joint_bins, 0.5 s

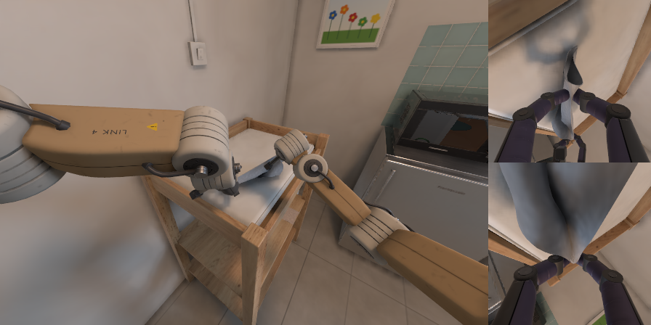R joints 56 15 -36 90 6 -90 -1, 645 -264 973, 77 -27 -58, 63 50 59, 0, tips 0 -4 145, 0 8 149. L joints 116 -10 -100 85 -73 -20 28, 510 -41 975, 69 -15 -71, 69 43 58, 0, tips 0 9 145, 0 -7 145. Torso joints 416. Head -10 33. Camera 119 -17 1305, 82 -15 -55, -17 -98 0

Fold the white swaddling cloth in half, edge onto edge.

153 101 167 104 94 93 67 0 128 128 128 128 128 128 138 148 153 98 131 199 122 0 128 127 128 128 129 127 128 128 128
